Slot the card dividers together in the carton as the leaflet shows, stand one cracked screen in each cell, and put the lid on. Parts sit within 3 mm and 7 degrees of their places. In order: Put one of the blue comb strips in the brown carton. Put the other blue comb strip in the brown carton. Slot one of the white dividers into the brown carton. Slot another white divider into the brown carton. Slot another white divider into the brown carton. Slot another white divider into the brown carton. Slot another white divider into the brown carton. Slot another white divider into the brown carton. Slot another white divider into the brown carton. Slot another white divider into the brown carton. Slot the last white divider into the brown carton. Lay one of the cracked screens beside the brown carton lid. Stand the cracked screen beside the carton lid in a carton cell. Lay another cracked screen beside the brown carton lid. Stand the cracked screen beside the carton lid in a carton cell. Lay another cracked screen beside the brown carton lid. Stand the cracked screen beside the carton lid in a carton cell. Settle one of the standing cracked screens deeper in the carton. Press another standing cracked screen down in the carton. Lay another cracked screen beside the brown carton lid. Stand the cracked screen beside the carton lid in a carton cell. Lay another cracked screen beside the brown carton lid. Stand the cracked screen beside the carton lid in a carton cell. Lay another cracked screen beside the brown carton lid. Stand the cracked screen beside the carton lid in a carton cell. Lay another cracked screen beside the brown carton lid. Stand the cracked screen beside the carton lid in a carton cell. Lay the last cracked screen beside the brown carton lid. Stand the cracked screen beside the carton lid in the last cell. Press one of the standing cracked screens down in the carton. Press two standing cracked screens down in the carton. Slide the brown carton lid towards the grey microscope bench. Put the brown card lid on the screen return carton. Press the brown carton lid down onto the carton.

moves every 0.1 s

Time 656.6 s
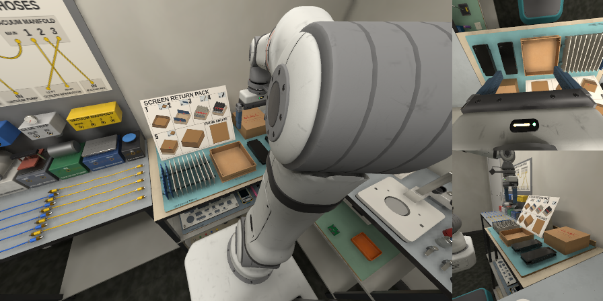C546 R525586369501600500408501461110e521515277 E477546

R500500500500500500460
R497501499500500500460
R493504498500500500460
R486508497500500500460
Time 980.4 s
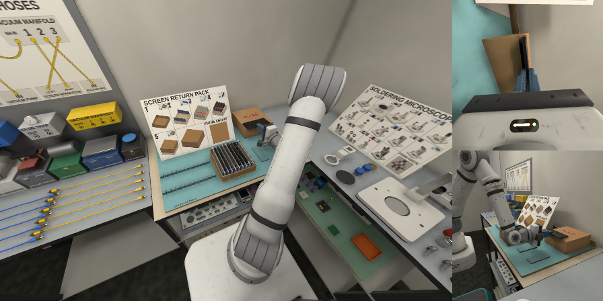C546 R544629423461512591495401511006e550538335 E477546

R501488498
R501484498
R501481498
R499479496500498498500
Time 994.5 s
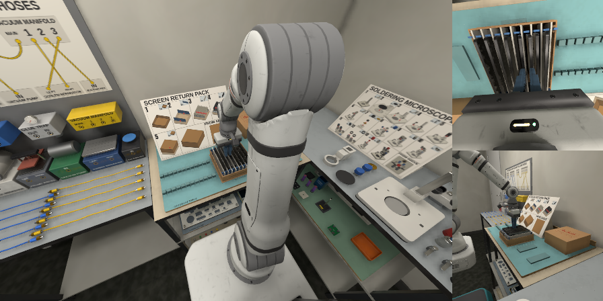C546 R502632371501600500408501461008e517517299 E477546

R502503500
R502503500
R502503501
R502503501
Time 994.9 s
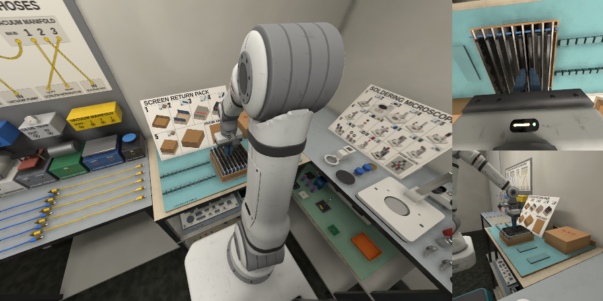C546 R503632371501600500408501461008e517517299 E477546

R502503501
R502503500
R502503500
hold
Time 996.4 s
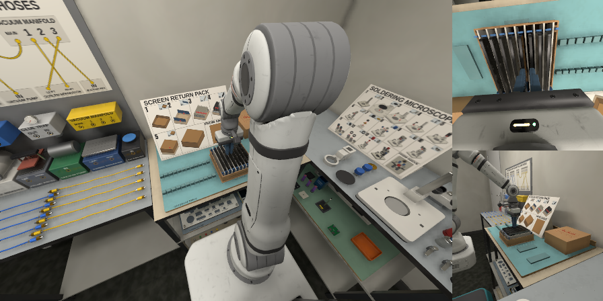C546 R503630371501600500408501461008e517517298 E477546

hold
hold
R501494500
R502488500
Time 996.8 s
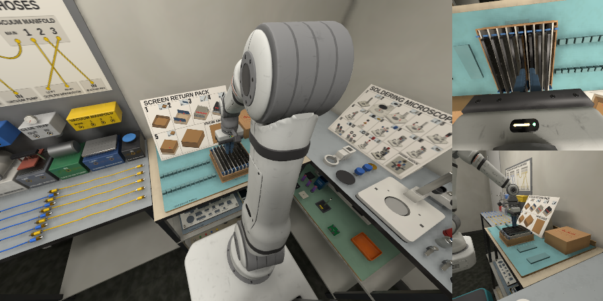C546 R503629371501600500408501461008e518517297 E477546

R503485503500503501500
R504487506500506501500
R506491511501511502500
R507496513502515503500
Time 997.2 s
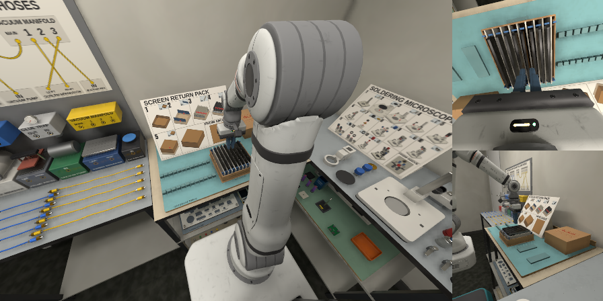C546 R505623375498600501404499471008e519517296 E477546

R508499515502517504500
R508500516501518504500
R509500517501519504500
R509500517502520504500
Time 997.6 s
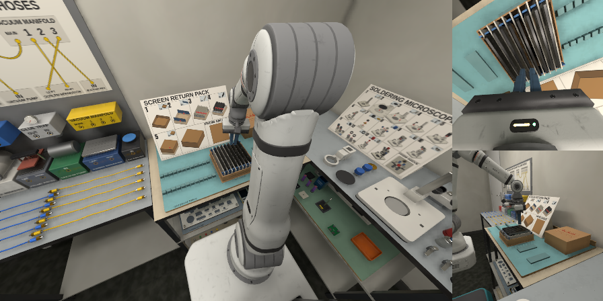C546 R509623381493600504400493497008e519517299 E477546

R509499517502520503500
R508499516502520504500
R509499518502519504500
R509499518502519504500
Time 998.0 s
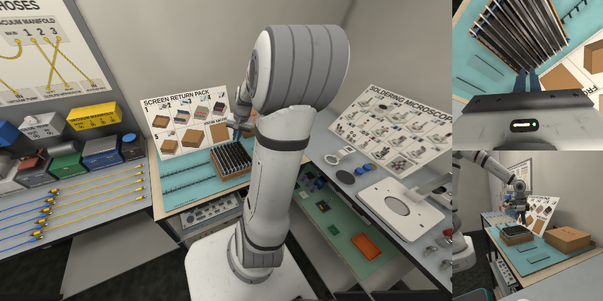C546 R512623388490599509404488525008e521518303 E477546

R509499517502519504500
R509500517502519504500
R509499517502519504500
R509499517502520504500
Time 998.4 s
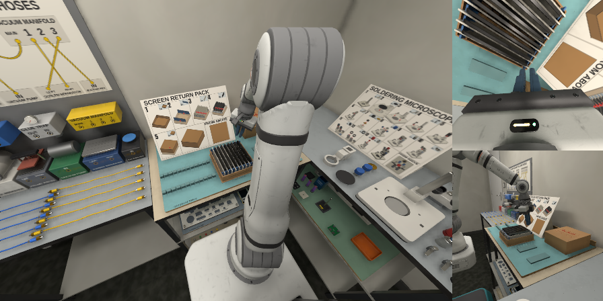C546 R515623395487598514415481550008e522519306 E477546

R509499517502520504500
R510499517502519504500
R510499516501519504500
R509499516502519504500
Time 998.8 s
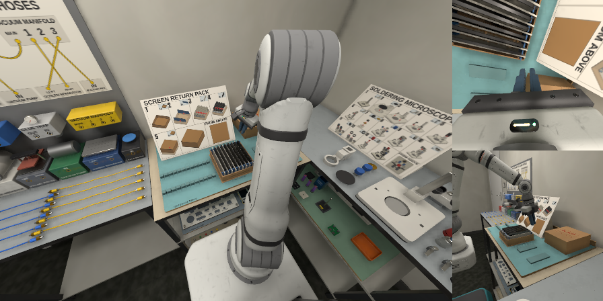C546 R519622402486597520434476571008e523520309 E477546

R509499517502519504500
R509499518502519504500
R507500523503518504500
R503502528505516504500
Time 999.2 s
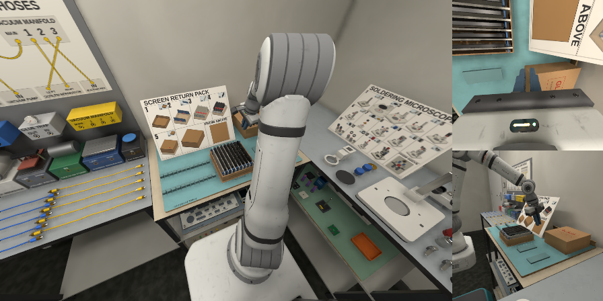C546 R522622410487596526453471583008e524521313 E477546

R496505535507510505500
R489506539508505505500
R486507540509502504500
R486508539509501503500
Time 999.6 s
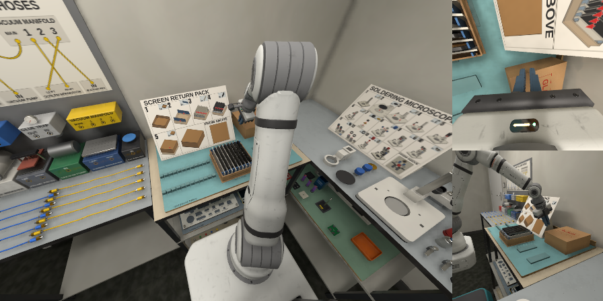C546 R518625427483591538465458584008e524525322 E477546

R488509533508500503500
R491510526506499502500
R493511517504499501500
R495513510
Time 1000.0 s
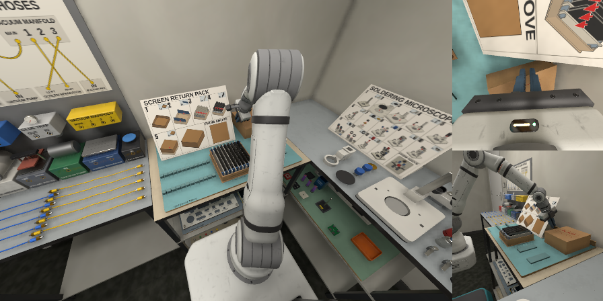C546 R515629436481588544465452580008e523530330 E477546

R496516507501500501500
R498516506
R498515505
R498512504
